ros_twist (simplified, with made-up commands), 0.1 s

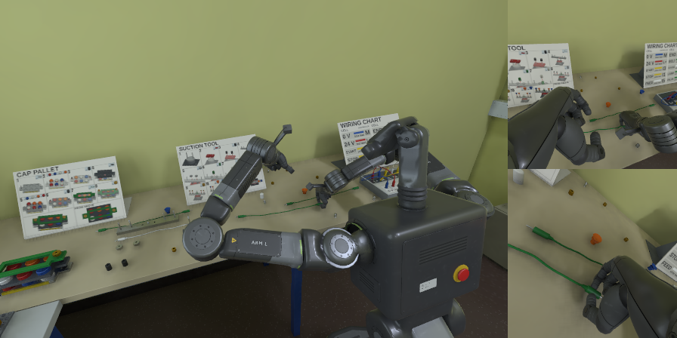R 512 -5 790, 0 0 -100, 98 -18 0, 1, tips 18 35 106, 18 57 107, 6 45 63, -10 42 56, -22 41 51. L 438 186 1065, 0 -65 -76, -100 0 0, 19, tips 16 -23 106, 17 -70 108, 6 -43 74, -10 -40 66, -22 -39 60. Base. Camera -323 524 1496, 86 -23 -46, -29 -96 -6

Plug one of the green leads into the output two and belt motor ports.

right_twist: {linear: {x: -0.002, y: -0.007, z: 0.153}, angular: {x: 0.12, y: 0.06, z: 0.08}}
right_gripper: {position: 0.000}
right_thumb: {thumb_x: 0.000, thumb_y: 0.000, thumb_z: 0.000}
right_index: {index_x: 0.000, index_y: 0.000, index_z: 0.000}
right_middle: {middle_x: 0.000, middle_y: 0.000, middle_z: 0.000}
right_ring: {ring_x: 0.000, ring_y: 0.000, ring_z: 0.000}
right_little: {little_x: 0.000, little_y: 0.000, little_z: 0.000}
left_twist: {linear: {x: 0.040, y: -0.040, z: -0.013}, angular: {x: 0.00, y: 0.00, z: 0.00}}
left_gripper: {position: 0.019}
left_thumb: {thumb_x: 0.000, thumb_y: 0.000, thumb_z: 0.000}
left_index: {index_x: 0.000, index_y: 0.000, index_z: 0.000}
left_middle: {middle_x: 0.000, middle_y: 0.000, middle_z: 0.000}
left_ring: {ring_x: 0.000, ring_y: 0.000, ring_z: 0.000}
left_little: {little_x: 0.000, little_y: 0.000, little_z: 0.000}
cmd_vel: {linear: {x: 0.000, y: 0.000}, angular: {z: 0.00}}
